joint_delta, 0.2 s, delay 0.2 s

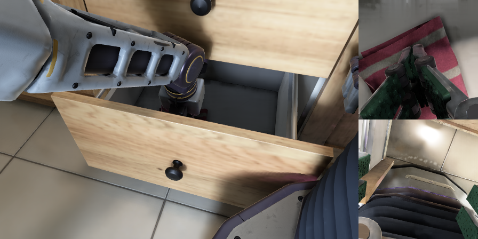R joints 27 16 -73 97 30 -90 72, 347 53 346, 0 0 -100, 0 -100 0, 112. L joints -1 34 -31 69 28 -38 20, 436 377 130, 29 0 -96, 1 -100 0, 0. Torso joints 35. Camera 26 261 616, 62 21 -75, 29 -96 -2

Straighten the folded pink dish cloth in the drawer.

L442544538565474560528540
